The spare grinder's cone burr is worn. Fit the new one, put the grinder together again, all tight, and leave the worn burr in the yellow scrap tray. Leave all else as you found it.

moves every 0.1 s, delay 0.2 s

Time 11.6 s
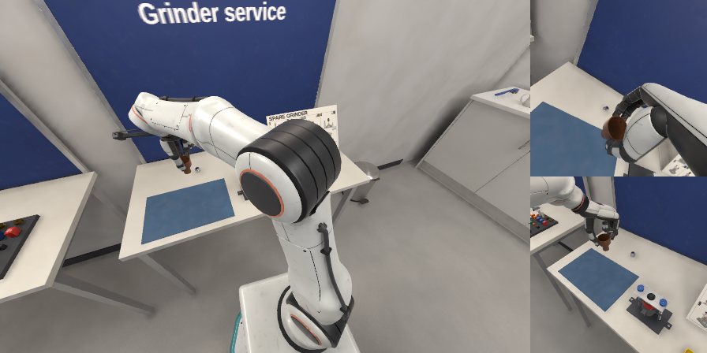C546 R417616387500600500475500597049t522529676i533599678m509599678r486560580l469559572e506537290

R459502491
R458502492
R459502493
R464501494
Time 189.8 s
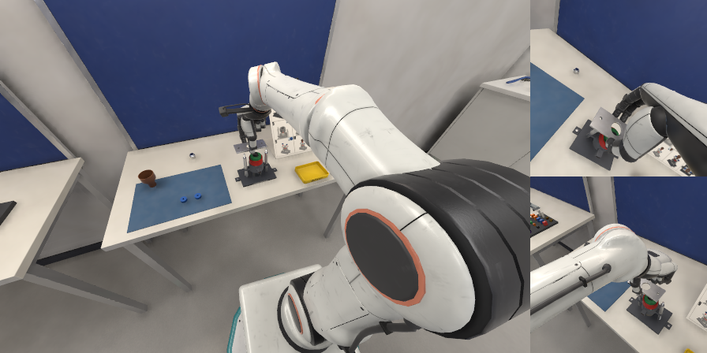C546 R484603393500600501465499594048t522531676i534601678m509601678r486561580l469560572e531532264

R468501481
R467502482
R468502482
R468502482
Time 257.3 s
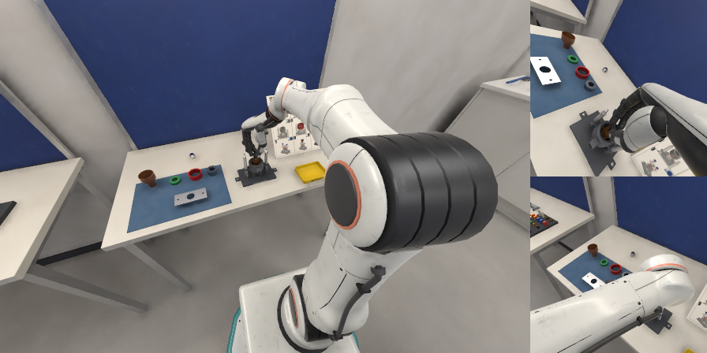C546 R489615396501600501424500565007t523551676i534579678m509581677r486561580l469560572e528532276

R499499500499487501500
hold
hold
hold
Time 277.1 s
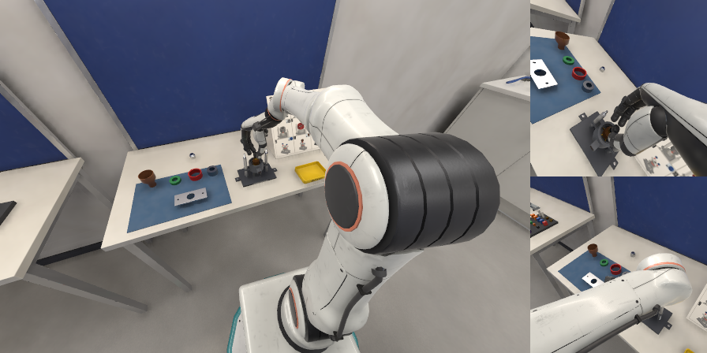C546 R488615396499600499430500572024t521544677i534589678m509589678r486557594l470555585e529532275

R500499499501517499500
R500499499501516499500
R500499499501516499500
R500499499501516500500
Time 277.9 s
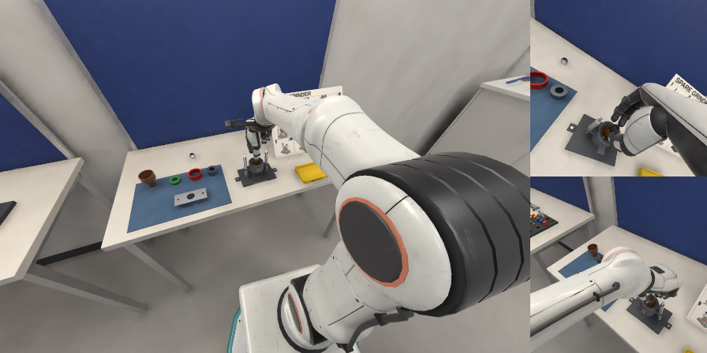C546 R488615396499600500480499598024t521544677i534589678m509589678r486557594l470555585e530532267

R501500500500520499500
R500501499500522499500
R500500499500525499500
R500499500500525499500
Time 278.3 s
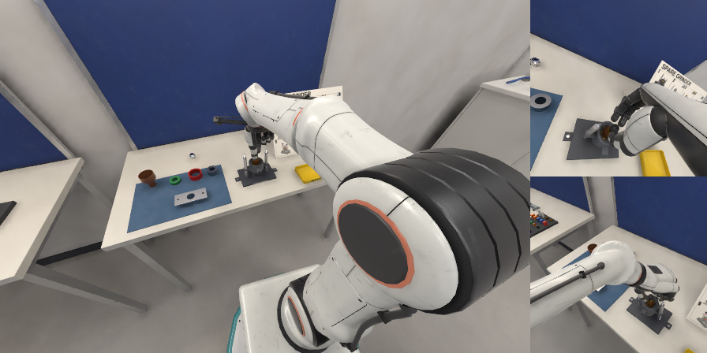C546 R488615396499600501509499600024t521544677i534589678m509589678r486557594l470555585e529532268

R500500500500521499500
R500500500499516499500
R501500500499508499500
hold
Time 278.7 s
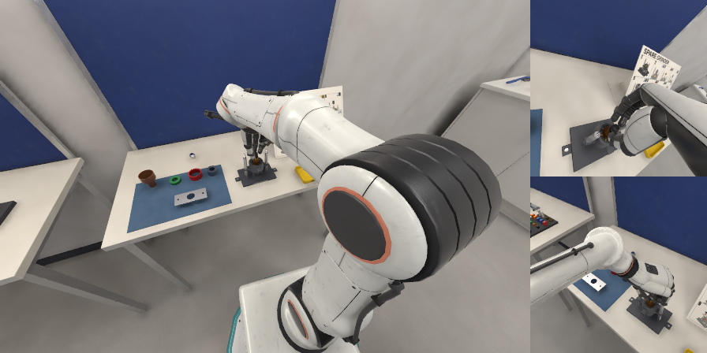C546 R488615396500600502540499592024t521544677i534589678m509589678r486557594l470555585e527532273

R501500499499500500500
Rt500503500i499498500m500497500
R501500499500500500500t500505500i499496500m500495500
Rm500495500
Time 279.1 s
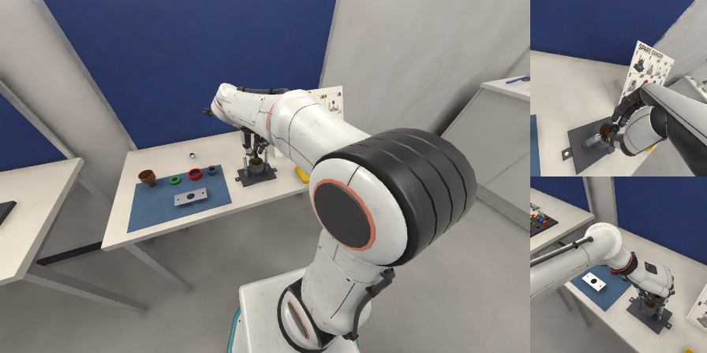C546 R488615397500600501549499587024t521544677i534589678m509589678r486557594l470555585e525532275

Rt500504500i500496500m500495500
Rt500504500i500496500m500499500
Rt500499500
R500499499500499500500i500496500
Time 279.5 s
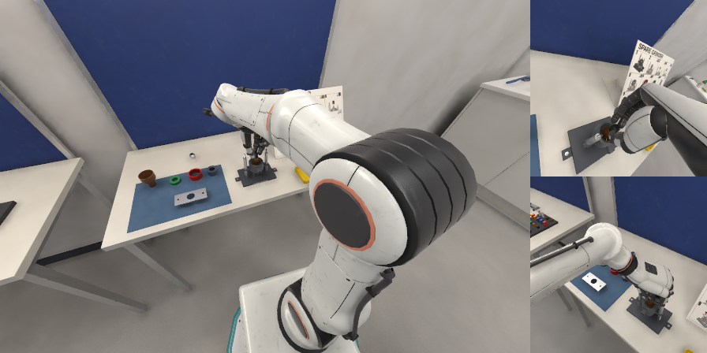C546 R488615396500600501549499587015t522548677i533585678m509584678r486557594l470555585e525532275

R500499499500494500500t500507498i500499499m499496498r500500499
R501499499500488500500t501518495i499494497m499491496r500501496l501501497
R501499500500481500500t502526491i498490496m499487494r500500496l501501496
R501499500500476501500t502526491i498488496m499486494r500500496
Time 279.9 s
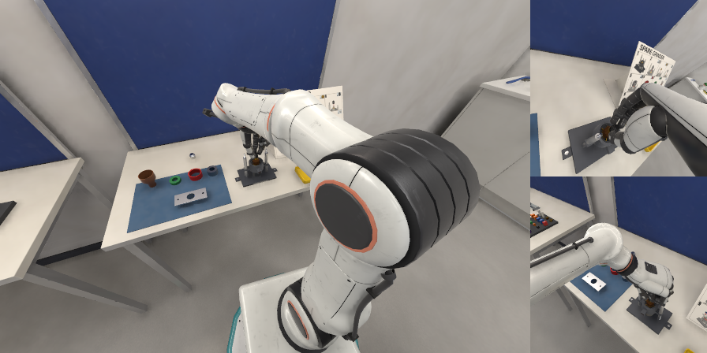C546 R488615396501600501546499589013t522548677i534582678m509584678r486557594l470555585e526532274

R501499500500475501500r500500496l501501496
R501499500501476501500t501525491r500500496
R501499501501479501500r500501496l500501497
R501499501501481501500r500501496l500501497
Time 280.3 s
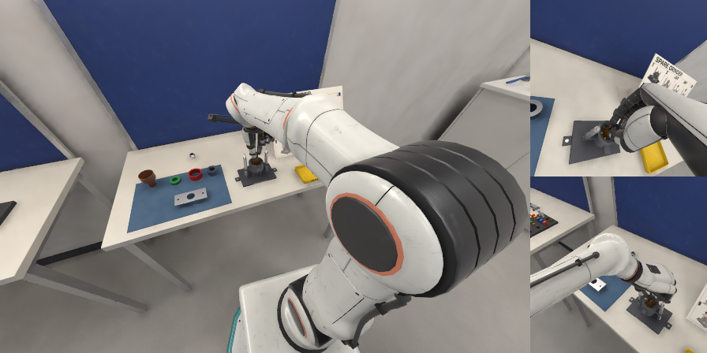C546 R488615396501600500515500599008t523552676i534580677m508582677r486557588l470556580e529532270

R501499500500482501500
R500499500500483501500t500526490r500501496l500501497
R500499500500484501500
R500499500500484501500r499501497l500501497
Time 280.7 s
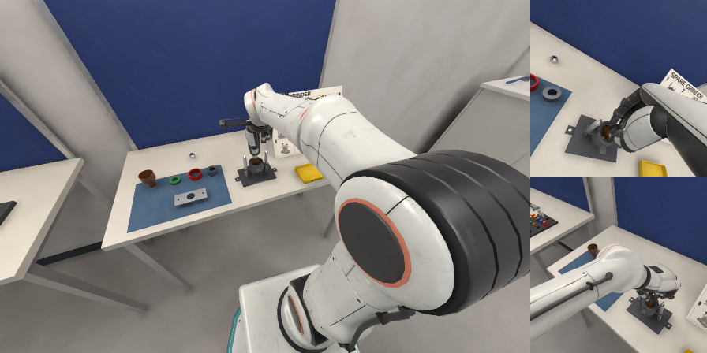C546 R488615396500600500484500599008t523551676i534580677m508581677r486558584l470558576e530532268

R500499501500484501500
R500499501500484501500r499502499
R500499501500483501500
R500499501500482501500
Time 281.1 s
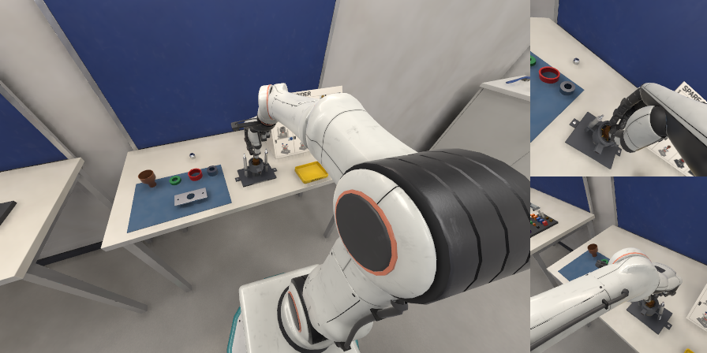C546 R488615396500600500463500593007t523552676i534580677m508581677r486559580l469559573e529532269

R499499501500481501500
R499499501500480501500
R499499501500479501500
R499499501499477501500t499526490i498492497m500489495r500501499
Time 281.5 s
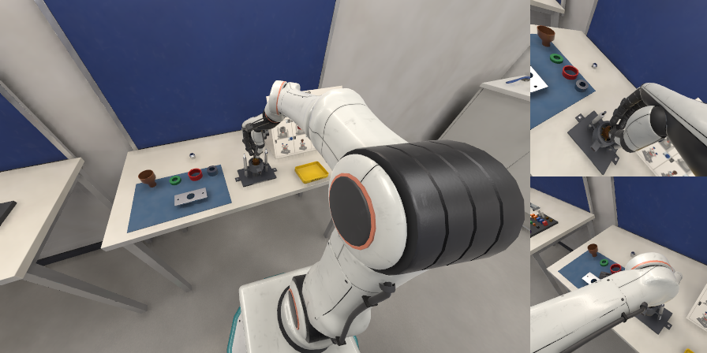C546 R489615396500600501437500578007t523551676i534579677m508581677r485560580l469559572e529532273

R499499501499475500500
R499499501499475500500
R499499501499479501500
R499499501499485501500
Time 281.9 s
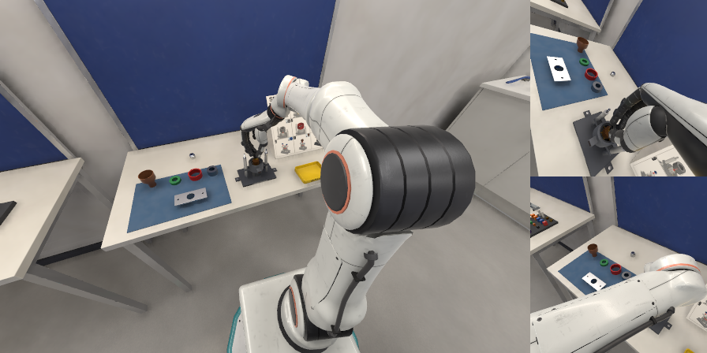C546 R489615396500600501417500556007t523551676i534579677m508581677r486561580l469559572e528533282

R499499500499492501500
Rt498526490
hold
hold
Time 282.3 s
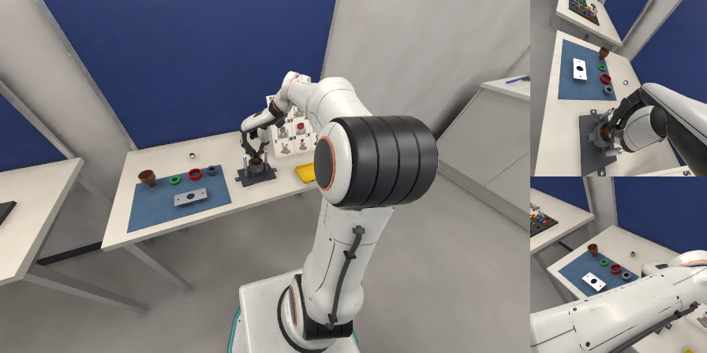C546 R489615396500600501405500531008t523551676i534579677m508581677r486561579l469559572e528534289

Rt498513496i499496499m500494498
Rt501500500i500499500m500499500
Rt500499500i500501500m500501500
Rt500499500i500502500m500502500
Rt499499500i500503500m500503500
Rt499499500i500503500m500503500
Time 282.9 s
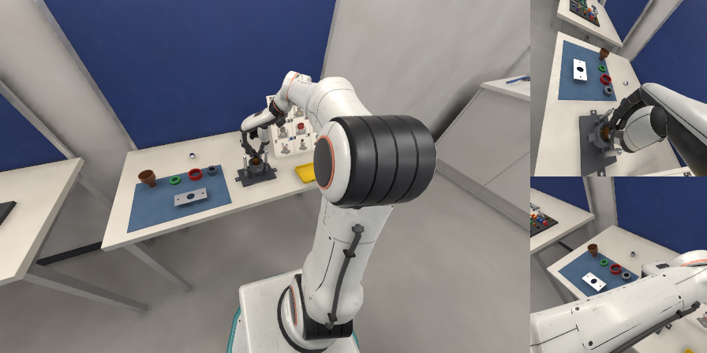C546 R489615396499600500405499530010t523549677i534580677m508581678r486561579l469559572e528535289

Rt499496499i500505500m500505500r500498505l500498505
Rt498496499i500505501m500505500
Ri500504501m501503500r500496506l501498508
Rt499499500r500499507l501499506
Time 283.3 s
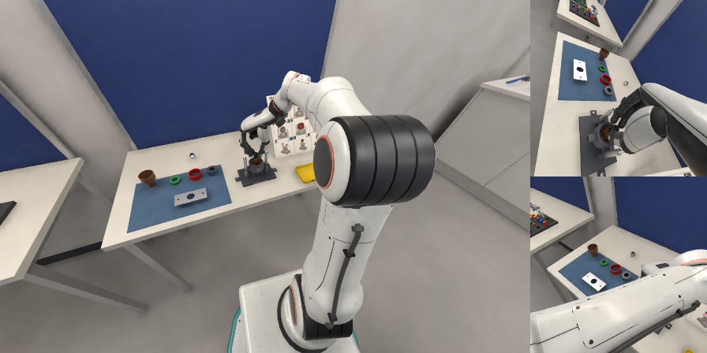C546 R489615396499600500405499530017t523546677i534584677m508585678r486560581l469559573e528535289

Ri500502500m501501500r500499506l500500504
Rr500501505l500500502
Rr500500503l500500502
Rt500501500r500500503
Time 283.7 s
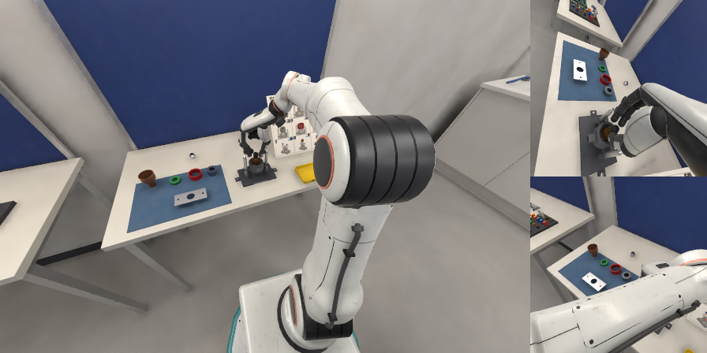C546 R489615396499600500405499530024t521543676i534588678m509589678r486557590l469557582e528535289

hold
R500499500500503500500l501499501
R500499500500508500500
R500499499500515500500l501499501
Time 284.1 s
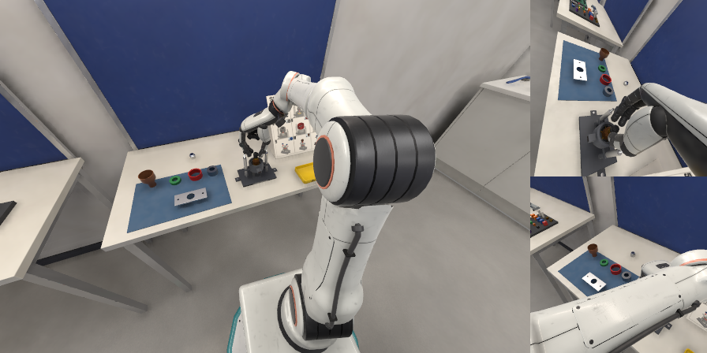C546 R489615396499600500405499531024t521544676i534589678m509589678r486557594l469556584e528535289

R501499498501522500500
R501499498501525500500
R501499499501524500500
R500499499501523500500
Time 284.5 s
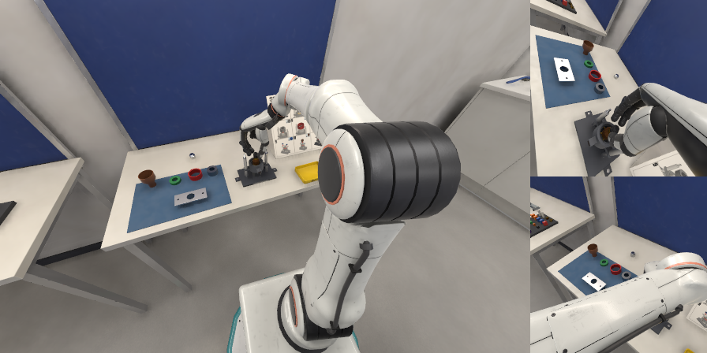C546 R489615396499600500416500554024t521544676i534589678m509589678r486557594l470555585e528533283

R500499499501522499500
R501499499501520499500
R501499499501519499500
R500499499501518500500
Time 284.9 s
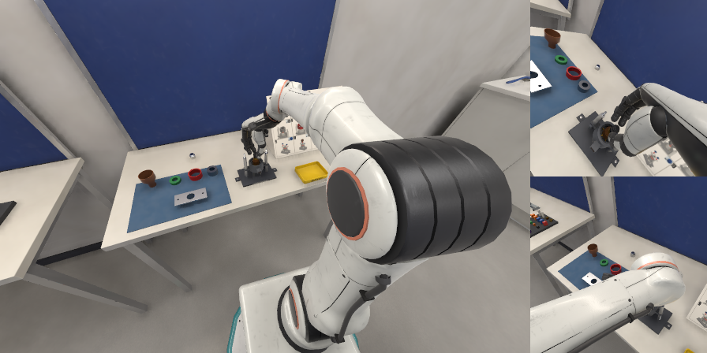C546 R488615396499600500439500579024t521544676i534589678m509589678r486557594l470555585e529532274

R500499499501517500500
R501500499500516499500
R500499499500516499500
R500499499501516499500
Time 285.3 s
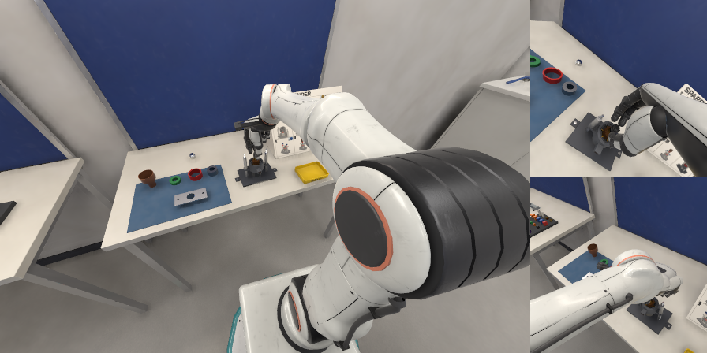C546 R488615396499600500460499591024t521544676i534589678m509589678r486557594l470555585e529532269

R500499499501516499500
R501499500500516499500
R500499500500517500500
R500500499500520500500
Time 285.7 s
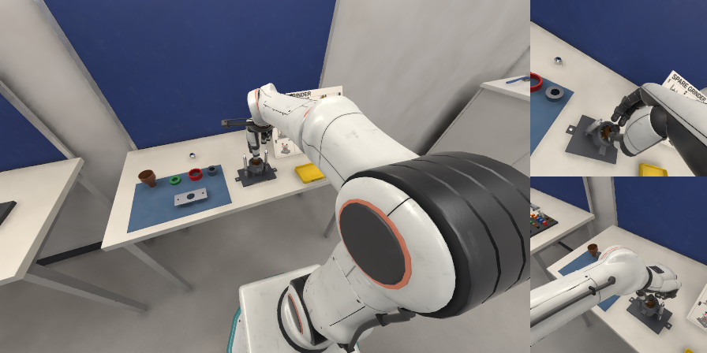C546 R488615396499600501486499599024t521544676i534589678m509589678r486557594l470555585e530532267

R500501499500522499500
R500501500500524499500
R501500500500525499500
R501499500500523499500
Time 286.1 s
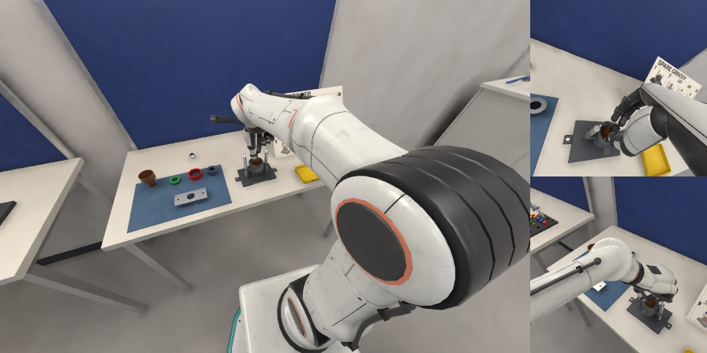C546 R488615396499600501518499598024t521544676i534589678m509589678r486557594l470555585e529532269

R500500499499519499500
R500500499499512499500
R501500500499505499500
hold
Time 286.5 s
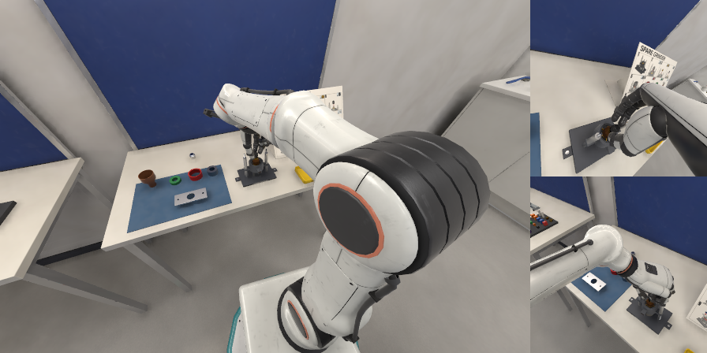C546 R488615396499600502548499588024t521544676i534589678m509589678r486557594l470555585e526532274

hold
Rt500504500i500495500m500495500
hold
Ri500495500m500495500
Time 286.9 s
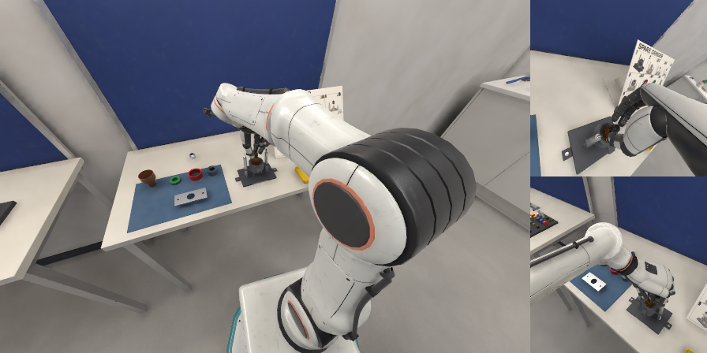C546 R488615397500600501550499587024t521544676i534589678m509589678r486557594l470555585e525532275

Rt500503500i500495500m500495500
Rt500503500i500495500m500495500
Rt500499500i500495500m499500500
R500500499500497500500t500504499i499498499m499497498
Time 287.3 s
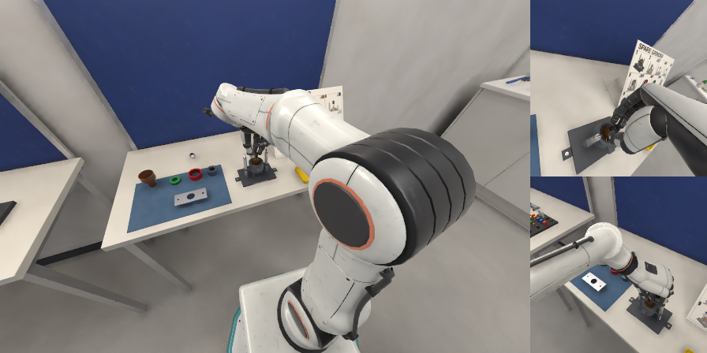C546 R488615397500600501549499587013t522548676i534582678m509584678r486557594l470555585e525532275

R500500498500491500500t501514495i498494497m499492496r500500496l500501497
R501500498500484500500t502523492i498490496m500488495l501500496
R501499499500478500500t502525491i498487495m499486494r500500496l501501496
R501499499500475501500r500500496l501501496
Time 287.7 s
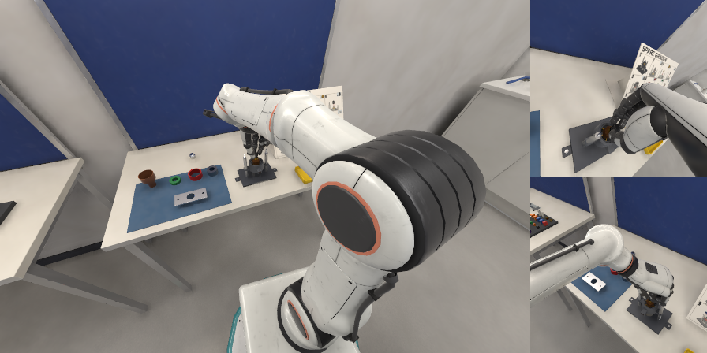C546 R488615396501600501544499590011t522550676i534581678m509583678r486557593l470556584e526532274

R501499499500475501500i497489496r500500496
R501499500501477501500r500501496l500501497
R501499500501479501500r500501496l500501497
R501499500500481501500
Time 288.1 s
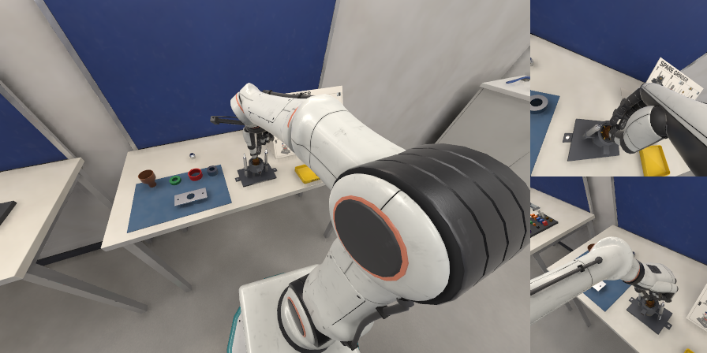C546 R488615396501600500506500600007t523551675i534579677m508581677r486557587l470557578e529532269

R501499500500483501500r500501496l500501497
R501499500500484501500
R501499500500484501500t500523491r499501497l500501497
R501500500500484501500
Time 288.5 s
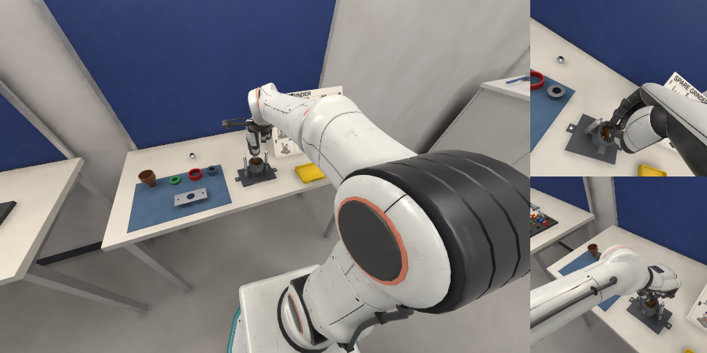C546 R488615396500600500478500598007t523551676i533579677m508581677r486558582l470558574e530532268

R501500500500484500500t499523492r499502498
R500500500500483500500
R500500500500483501500
R501499500500482501500
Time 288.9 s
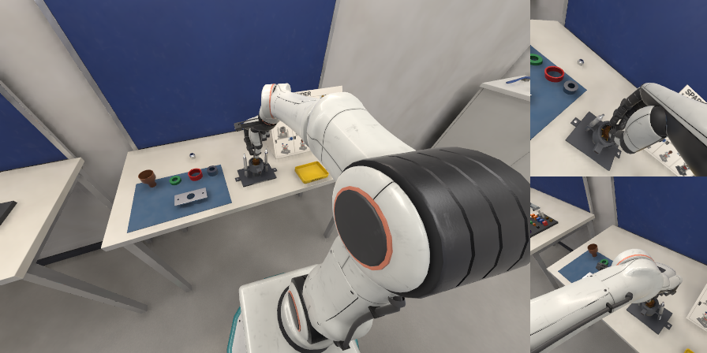C546 R488615396500600500455500589007t523551676i533579677m508581677r486560580l469559572e529532269

R500499500500481501500
R500499500500479500500
R500499500499478500500t498524491m501489495r500501500
R500499500499476501500
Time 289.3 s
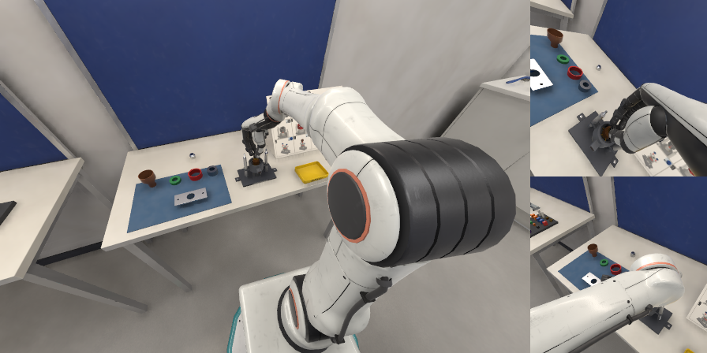C546 R489615396500600501432499573007t522551676i533578677m508581677r485560579l469559572e529532273

R500499500499474501500
R499499500499477500500
R499499500499481500500
R499499500499488501500
